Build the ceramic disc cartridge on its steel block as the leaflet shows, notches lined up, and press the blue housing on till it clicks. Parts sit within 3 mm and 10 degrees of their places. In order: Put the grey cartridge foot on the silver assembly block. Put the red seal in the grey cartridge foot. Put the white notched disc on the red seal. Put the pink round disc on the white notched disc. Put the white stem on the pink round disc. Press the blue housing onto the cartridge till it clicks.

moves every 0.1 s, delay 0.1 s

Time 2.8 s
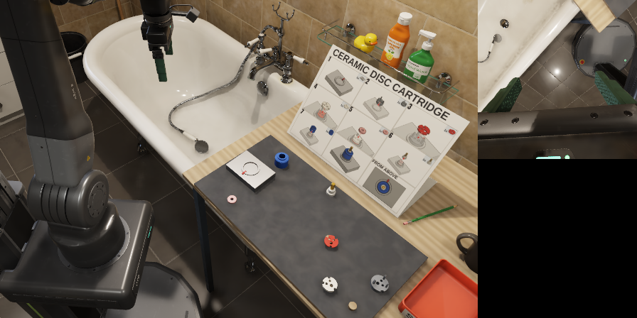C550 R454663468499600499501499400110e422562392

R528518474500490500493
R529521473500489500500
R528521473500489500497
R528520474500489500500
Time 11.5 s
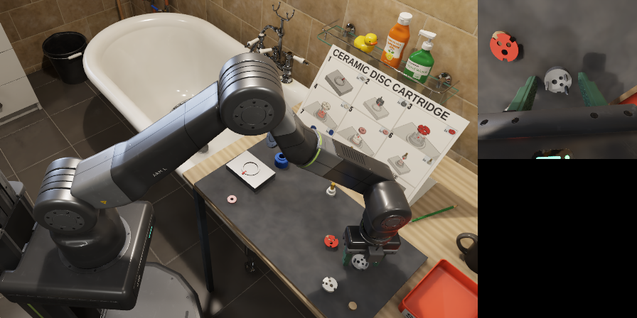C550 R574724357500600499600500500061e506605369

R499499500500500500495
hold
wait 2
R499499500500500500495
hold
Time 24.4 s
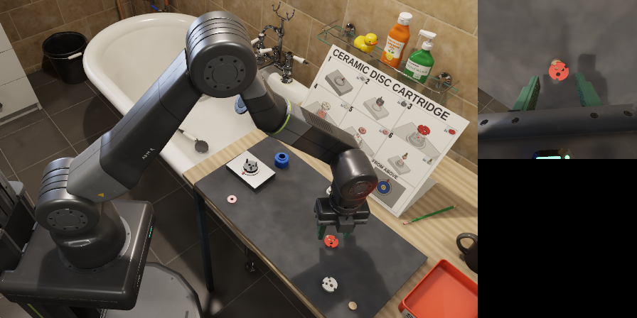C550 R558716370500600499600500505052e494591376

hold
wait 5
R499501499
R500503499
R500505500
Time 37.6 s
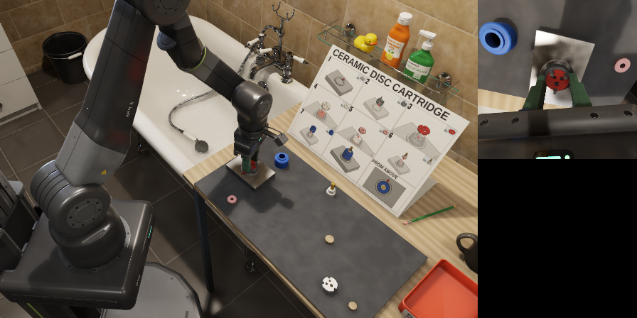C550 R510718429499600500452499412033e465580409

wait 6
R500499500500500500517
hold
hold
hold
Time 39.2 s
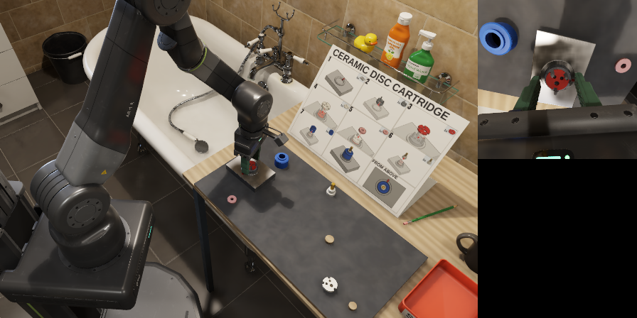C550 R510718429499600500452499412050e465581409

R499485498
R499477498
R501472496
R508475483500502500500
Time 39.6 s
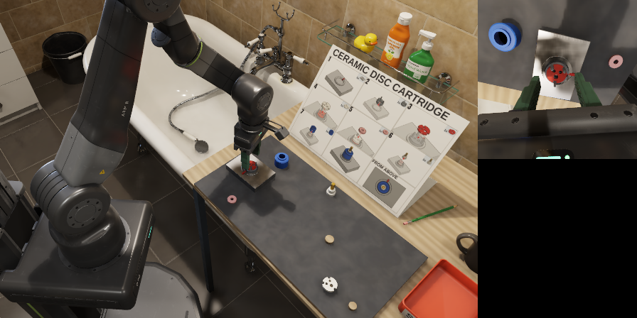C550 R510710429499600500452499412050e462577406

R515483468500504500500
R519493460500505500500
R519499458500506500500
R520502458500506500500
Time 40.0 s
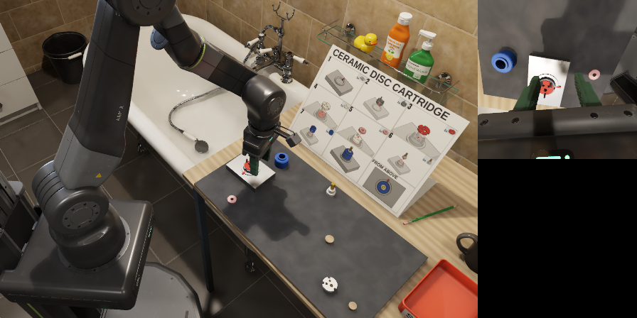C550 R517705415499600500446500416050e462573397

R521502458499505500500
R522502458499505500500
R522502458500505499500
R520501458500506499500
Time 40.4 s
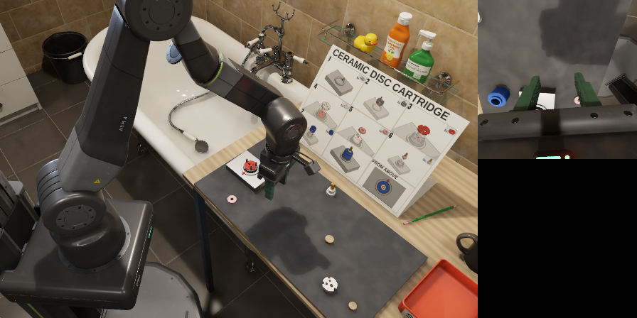C550 R527706396498600500440499420050e469574389

R519499458499506500500
R520499458499505500500
R521501458500505500500
R522501458500505499500
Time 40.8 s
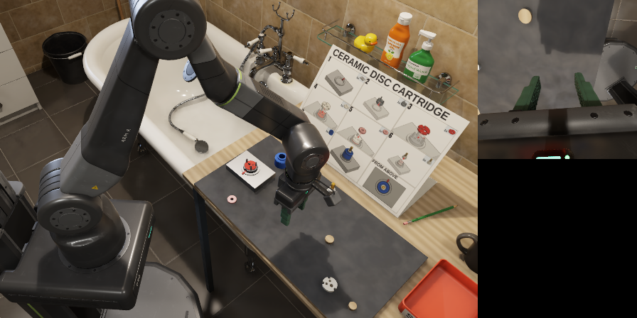C550 R536706378498600500433499426050e475576380

R522501458499506499500
R521502458499506500500
R521503459500505500500
R521503459500505500500
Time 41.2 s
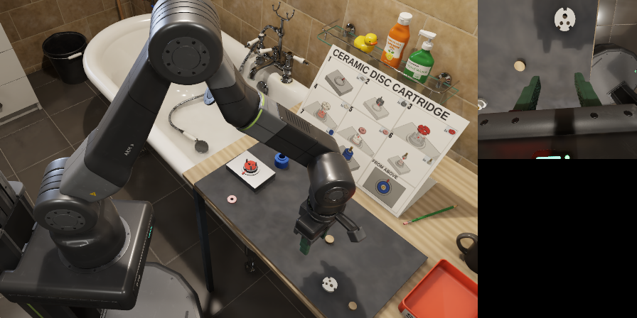C550 R546707359499600500427499432050e483580370

R520505461499505499500
R514513471499504499500
R507520483500503500500
R503520493
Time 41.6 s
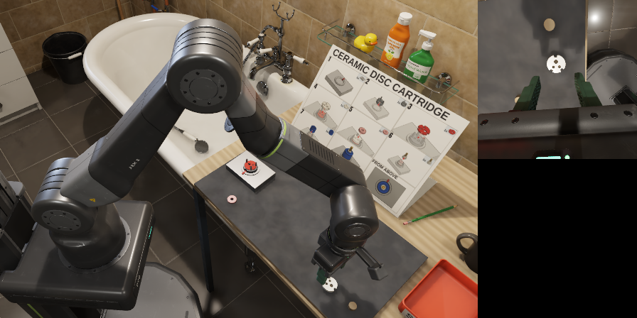C550 R553712344499600500423499437050e490586362

R501515499
R500508501
hold
R499499500
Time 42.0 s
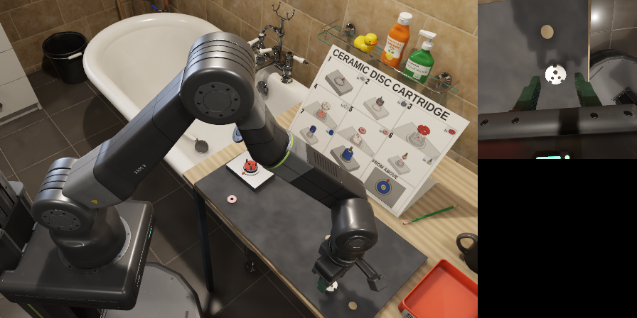C550 R554718343499600500422499437050e494591361

hold
hold
hold
hold
R499499501
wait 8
R500501500
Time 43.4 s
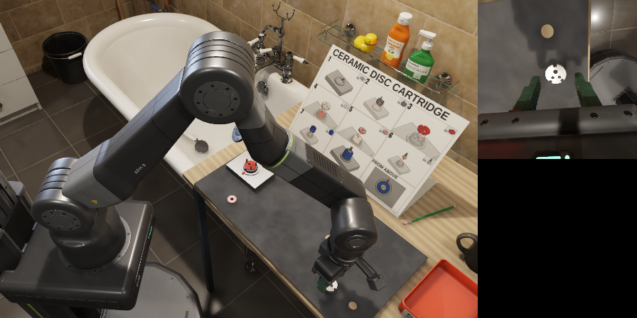C550 R554717343499600500422499437050e494590361

R500503500
R500505501
R500507501
R500507501
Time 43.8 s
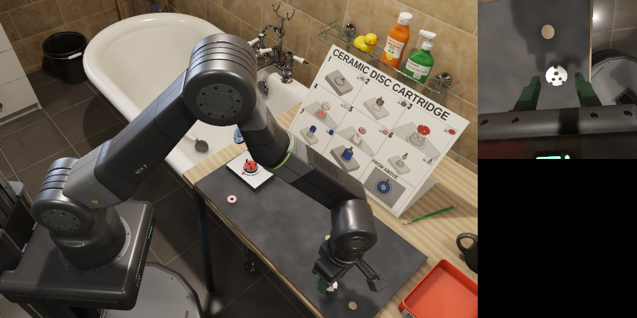C550 R555719343499600500422499437050e495591361

R499506501
R499505501
R500504500
R500502500
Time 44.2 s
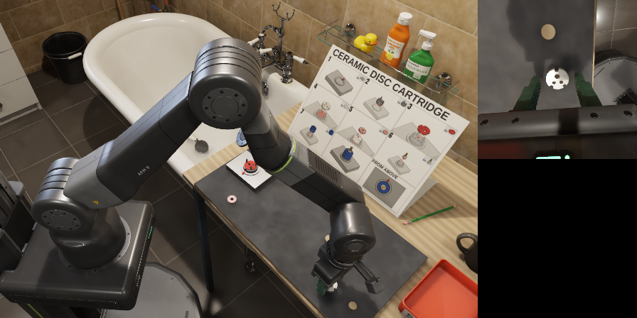C550 R555722344499600500422499437050e497593361

hold
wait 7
R499500499
R499500499500500500496
hold
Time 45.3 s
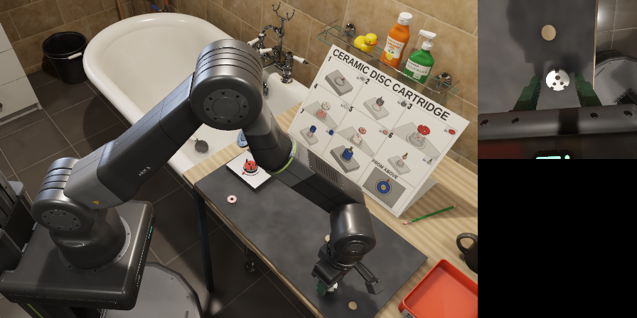C550 R555723344499600500422499437050e497594361

hold
R499500500500500500496
hold
R499499500500500499496
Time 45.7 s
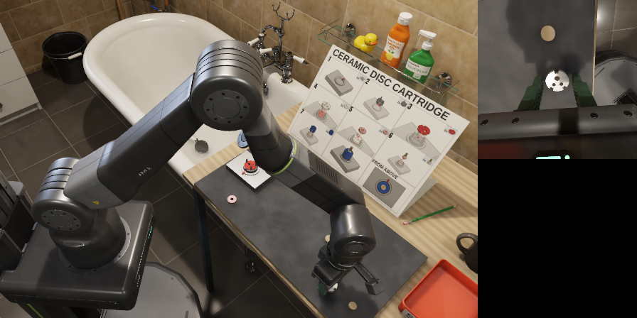C550 R555723343499600500422499437042e498594361

hold
R499499500500500500496
hold
R499499500500500500496
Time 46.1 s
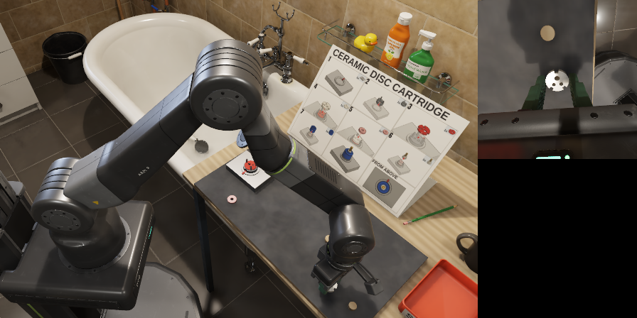C550 R555723343499600500422499437034e497594361

hold
R499499500500500500496
hold
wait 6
R500491500500496500500
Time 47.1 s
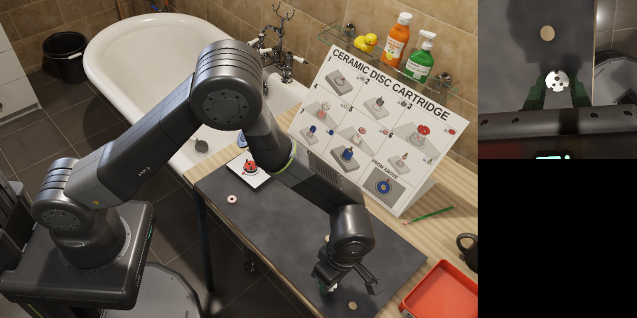C550 R555723343499600500422499437033e497594361

R500482501500491500500
R498476503500486500500
R495475506500483500500
R493480510500482500500
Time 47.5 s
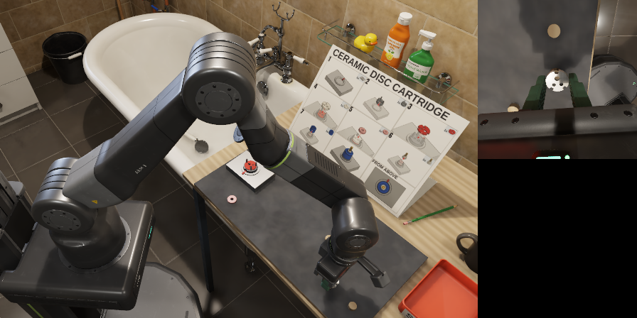C550 R555717344499600500431499428033e494590361

R492487514500481500500
R491492516500481500500
R490495518500481500500
R490496519500481500500
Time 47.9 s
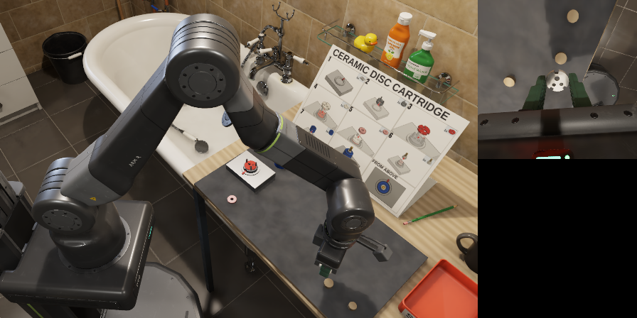C550 R551710350499600500454499411033e489585365

R489496519500481500500
R489497519500481500500
R488498520500481500500
R488499520500482500500
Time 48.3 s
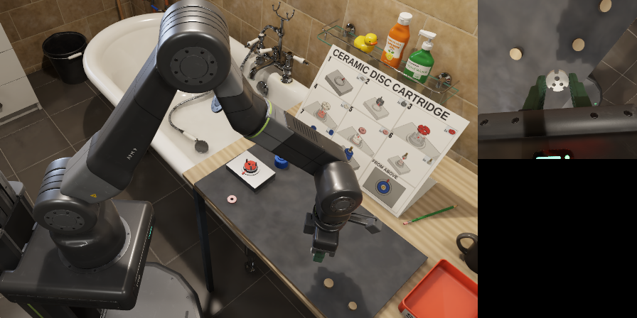C550 R547709358499600499482499402033e485582369

R488499520501482500500
R488499520501481500500
R488498521500481500500
R489498521500481500500
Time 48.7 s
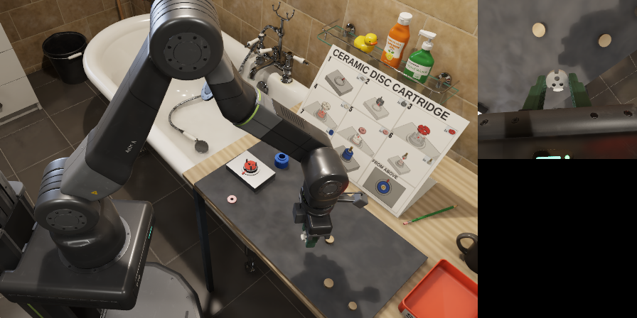C550 R542709367499600500511500401033e482580374

R489498520500481500500
R487498520500481500500
R486499520500481500500
R488499519501481500500
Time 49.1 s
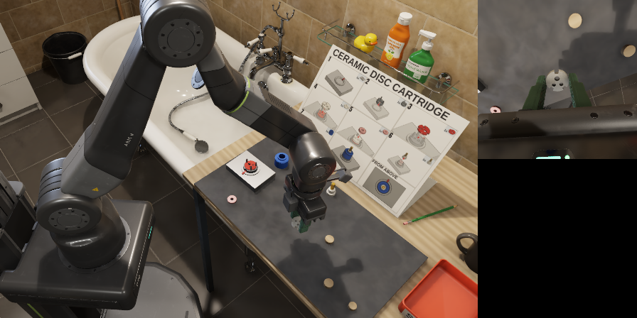C550 R537708376500600499540499408033e478578379

R489498519501482500500
R489498520500482500500
R489498521500481500500
R489499520500481500500
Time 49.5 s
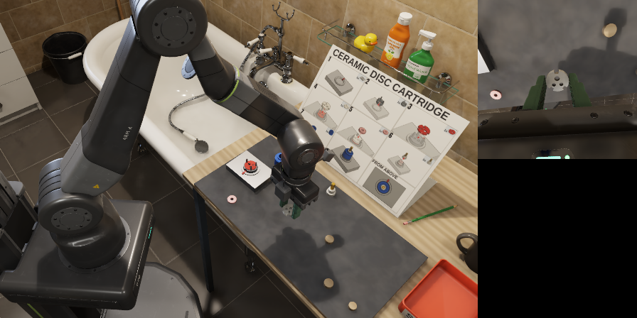C550 R532708385500600499564499424033e475577383

R489499519500481500500
R489498518500481500500
R489498518501481500500
R488498519501481500500
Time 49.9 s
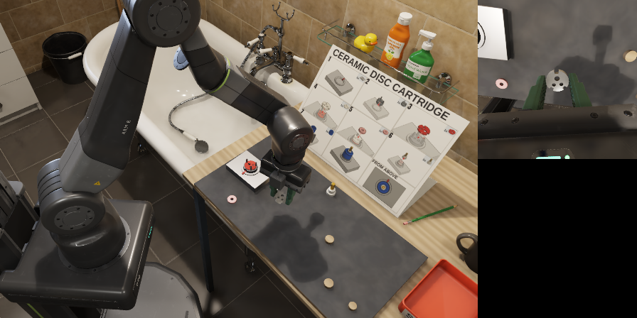C550 R528707394500600499584499446033e472576387

R489498519500482500500
R489498519500482500500
R489498519500481500500
R490498519500481500500
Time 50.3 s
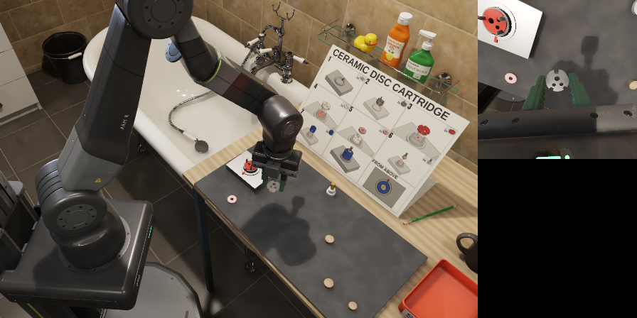C550 R523707402500600499596499472033e468575391

R490497519501481500500
R489497519501481500500
R488498519500481500500
R489498519500481500500
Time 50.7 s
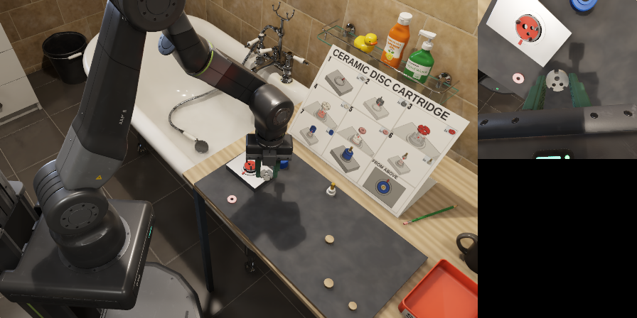C550 R519706411501600500600499502033e465574395

R489498518500481500500
R489497518500482500500
R489497519500482500500
R489499518501481501500
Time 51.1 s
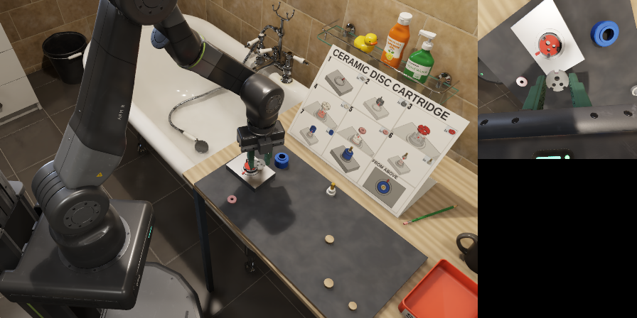C550 R514705420501600499595499530033e462574399

R490502516501481501500
R493507512500481500500
R495512508500482500500
R497513504501486500500
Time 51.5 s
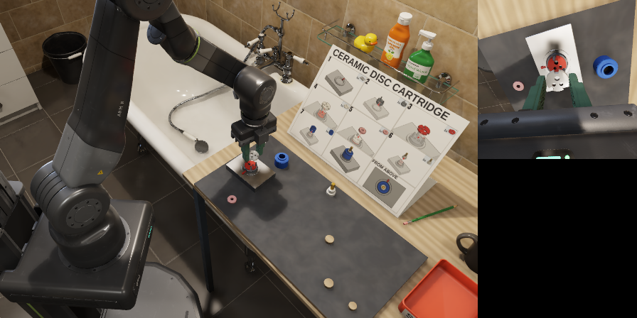C550 R511707427500600499582500557033e460575403

R498512501501490499500
R499507499500494500500
R499501499500498500500
hold
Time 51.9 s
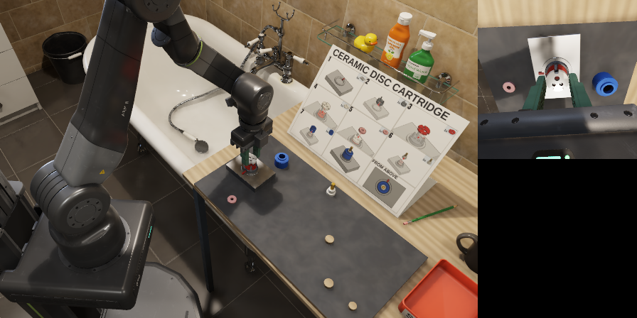C550 R510712428500600500572500570033e462578406

hold
hold
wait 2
R500500498
hold
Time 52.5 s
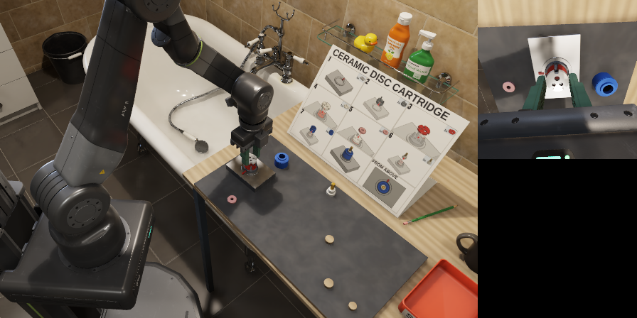C550 R510712428500600500572500570033e462577406

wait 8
R499500499
R499501499
R499501498
hold
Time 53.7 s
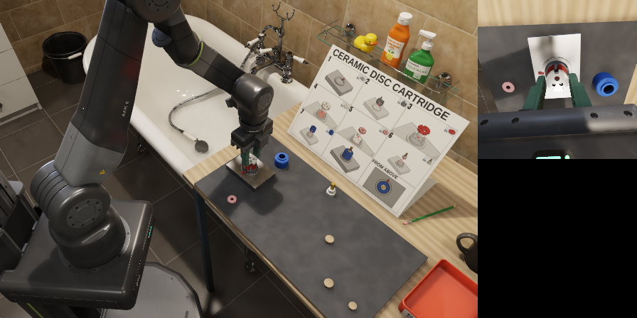C550 R510712428501600500572500570033e463578406

R499500499
hold
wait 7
R499500499
R498501499
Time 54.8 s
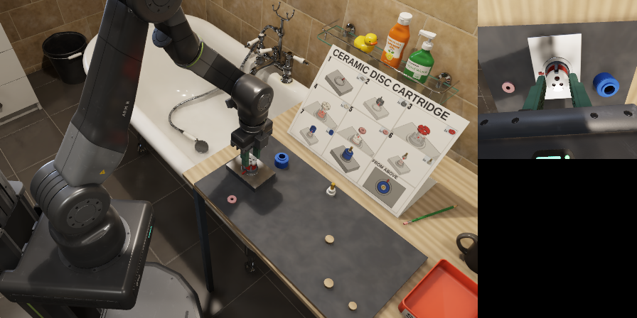C550 R510713428500600500572500570033e463578406

R498502498
R499502498
R500502499
R499502499
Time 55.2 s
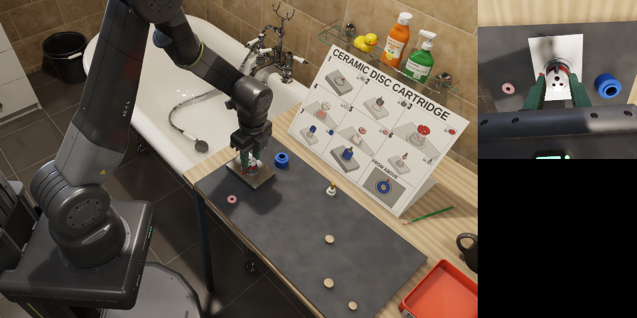C550 R510714427500600500572500570033e463578407

R499502498
hold
hold
hold
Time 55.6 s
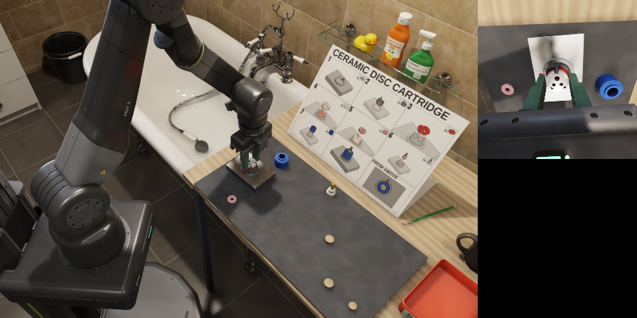C550 R510715427500600500572500570033e464579407

hold
hold
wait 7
R500500500
R500502500
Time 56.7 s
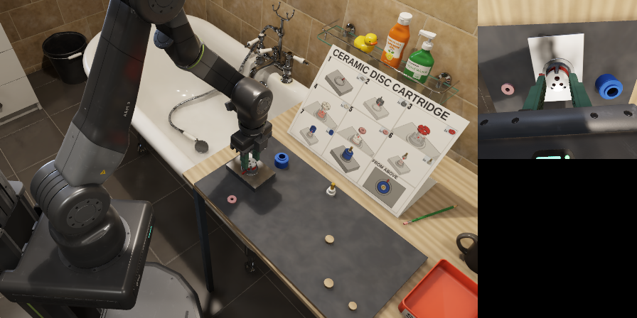C550 R510715427500600500572500570033e464579407

R500502500
R499502500
R499502500
R499502500
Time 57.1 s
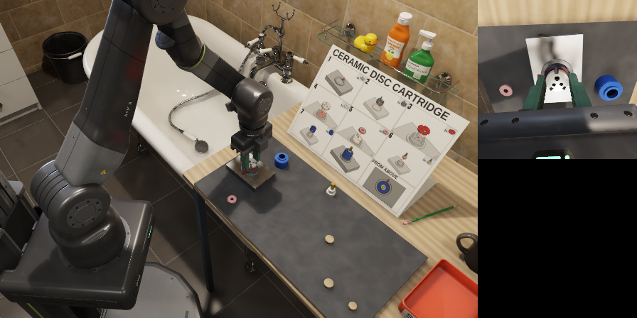C550 R510716428500600500572500570033e464579408

R499501500
R499501499
hold
hold
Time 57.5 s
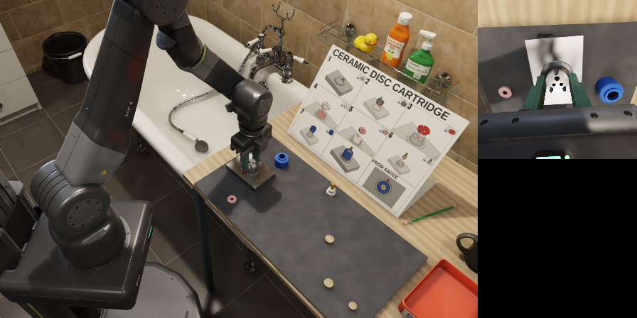C550 R510717428501600500572500570033e465580408

hold
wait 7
R499499499500500500514
R499499499500500500511
hold
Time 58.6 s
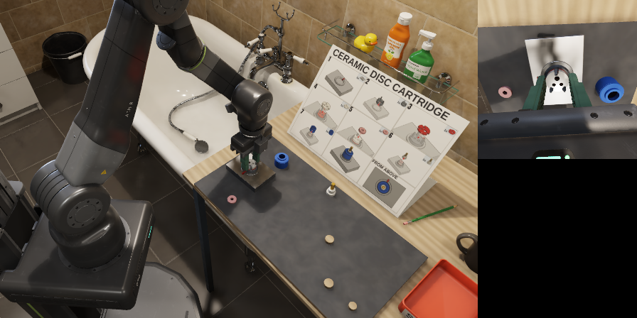C550 R510717428500600500572500570033e465580408

hold
hold
R499500499
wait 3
R500493498
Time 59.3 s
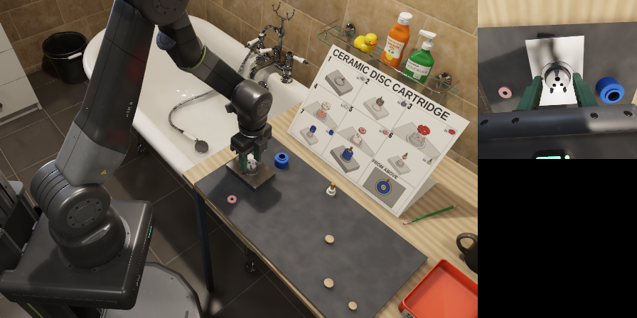C550 R510717428500600500572500570044e465580409

R500487498
R499481498
R498479497
R492483487
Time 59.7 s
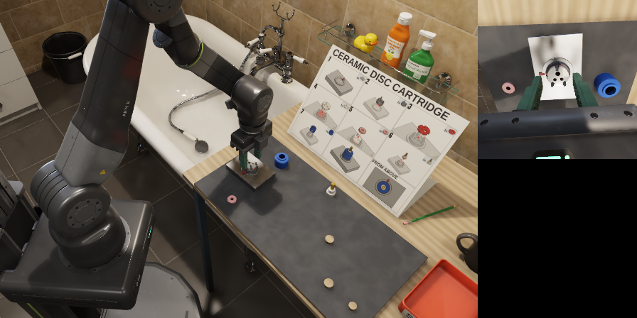C550 R510712427501600500572500570044e462577406

R487490475
R484496469
R483501467
R483504467
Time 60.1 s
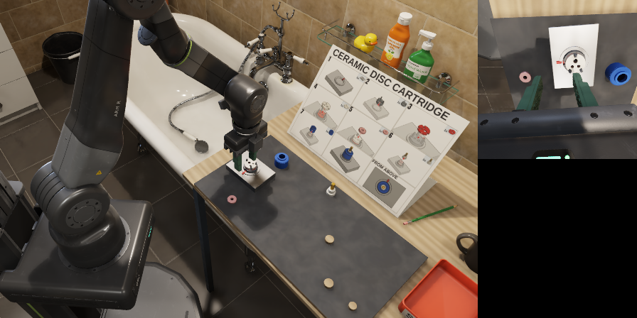C550 R505707418501600500572500570044e457572399

R483506469
R486514475
R491522482
R495525490
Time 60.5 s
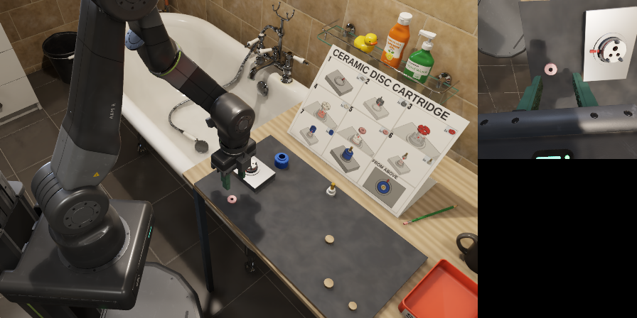C550 R498711406501600500572499570044e457571395

R497523497
R498518499
R498513499
R499507499
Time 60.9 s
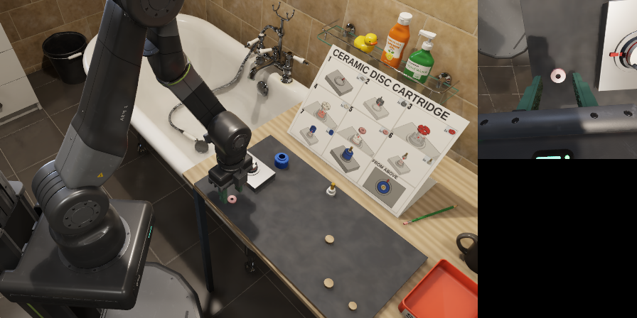C550 R497721403500600500572500570044e465576400

R499502500
hold
hold
hold
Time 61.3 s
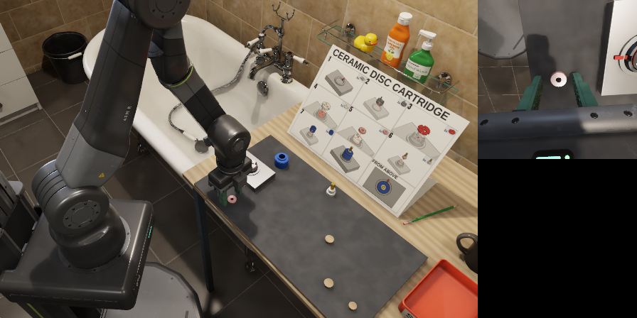C550 R496723403500600500572500570044e466577401

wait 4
R499500499
R499501499
R500502500
R500502500
R500503500
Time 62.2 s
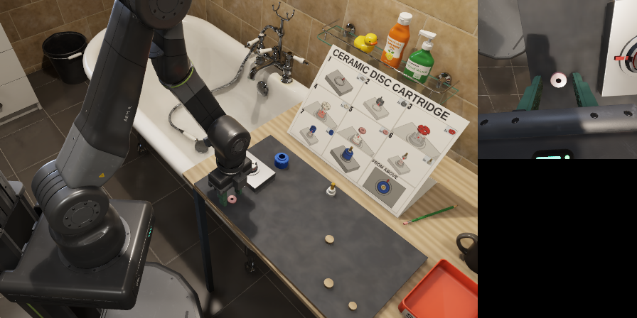C550 R496724404500600500572500570044e467578402

R500503500
R500503500
hold
hold
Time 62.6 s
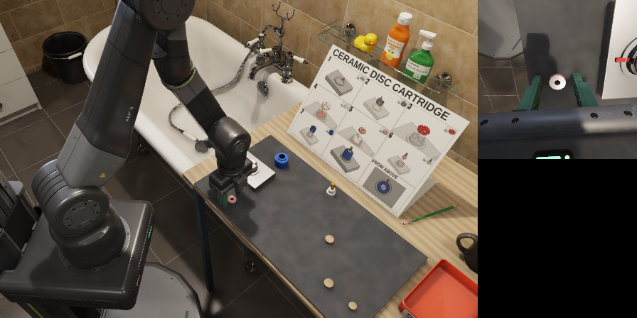C550 R497725404500600500572500570044e468579403

R499500499
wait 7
R500499499500500500496
hold
hold
R499500499500500500496
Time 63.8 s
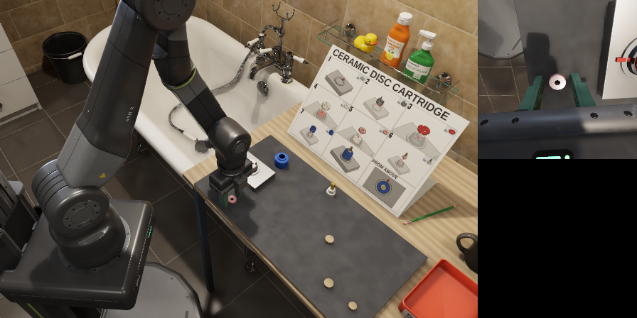C550 R497725404500600500572500570040e468579403

hold
R499499500500500500496
R499499500
R499500499500500500496
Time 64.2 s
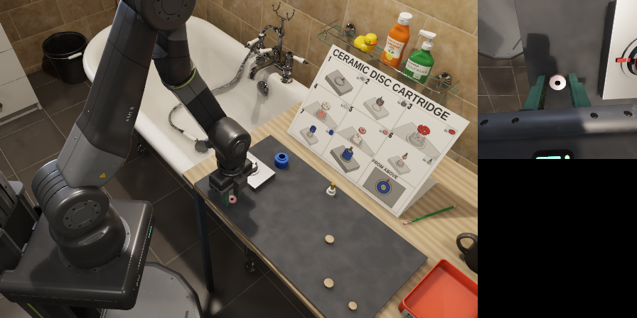C550 R497725404500600500572500570032e468579403

hold
R500499499500500500496
hold
R499499500501500499496
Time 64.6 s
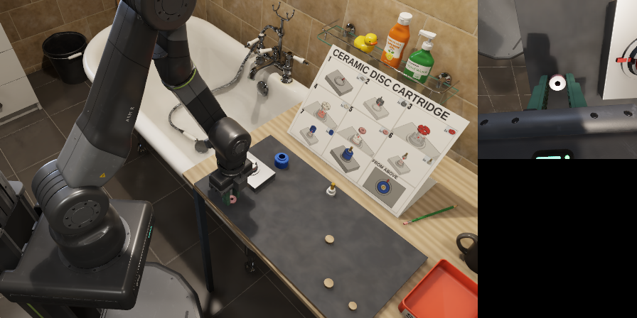C550 R497726404500600499572500570025e468579403

hold
R499500499500500500500
R500500499
hold
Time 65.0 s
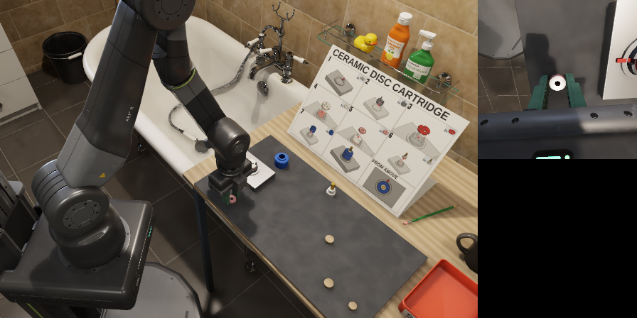C550 R497726404501600500572500570024e468579403

hold
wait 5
R499495500
R499490500
R499485500
